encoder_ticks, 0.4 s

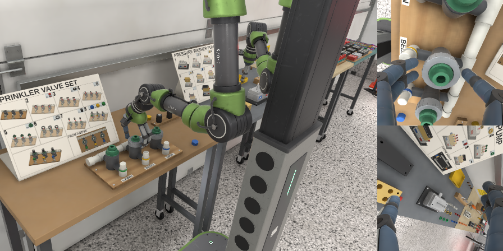R joints 41 -10 125 0 -110 0, 388 -486 259, 53 -46 -71, 53 -47 71, 126, tips 0 -75 146, 12 74 147, -12 74 147. L joints -5 -23 110 -11 -48 -162, 379 213 91, 0 0 -100, 99 15 0, 68, tips 0 43 145, 12 -42 146, -12 -42 146. Torso joints 840. Camera -432 893 792, 55 -67 -50, -73 -67 11
2512,1934,3472,2050,794,2051,126,0,-75,146,12,74,147,-12,74,147,1996,1788,3295,1918,1503,205,68,0,43,145,12,-42,146,-12,-42,146,840

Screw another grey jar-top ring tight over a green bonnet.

2512,1934,3472,2050,794,2051,126,0,-75,146,12,74,147,-12,74,147,1901,1832,3263,1645,1283,729,69,0,44,145,12,-42,146,-12,-43,146,840
